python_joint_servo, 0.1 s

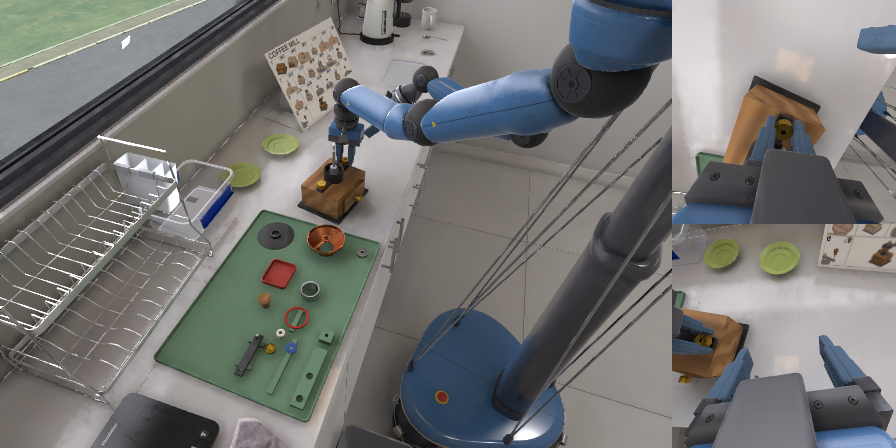R joints 6 8 95 19 -67 -29, 621 -206 1002, 61 24 -75, 36 -93 0, 94. L joints -26 46 38 0 -83 -49, 618 -45 962, 0 0 -100, -97 -26 0, 25. Torso joints 822. Base. Camera 90 845 1737, 37 -59 -71, -84 -54 1
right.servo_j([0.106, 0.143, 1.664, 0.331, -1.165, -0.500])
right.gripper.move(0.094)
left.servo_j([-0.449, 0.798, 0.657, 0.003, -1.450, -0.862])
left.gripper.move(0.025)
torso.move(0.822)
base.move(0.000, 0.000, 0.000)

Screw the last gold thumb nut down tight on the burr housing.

right.servo_j([0.105, 0.143, 1.665, 0.330, -1.166, -0.499])
left.servo_j([-0.449, 0.792, 0.668, 0.001, -1.454, -1.302])
left.gripper.move(0.000)
